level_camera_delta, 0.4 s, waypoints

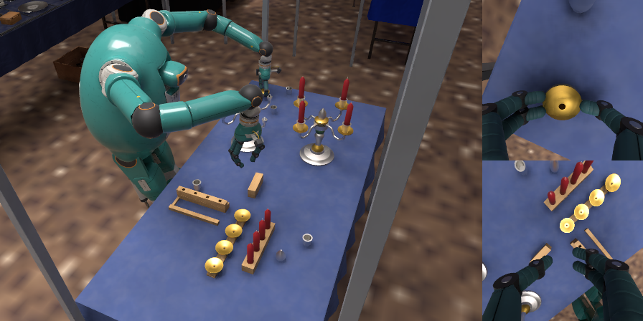R 3 879 1006, -6 100 -5, -89 -8 -45, 30, tips 0 -24 145, 12 23 146, -12 23 146. L 101 1108 1790, 0 100 0, 11 0 -99, 45, tips 0 32 131, 12 -30 131, -12 -30 131. Base. Camera 1883, -1 66 75, 100 2 0

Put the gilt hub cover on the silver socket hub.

R500501500t500500500i500500500m500500500 L482362438500501500485t500485493i500514495m500514495 B500500500
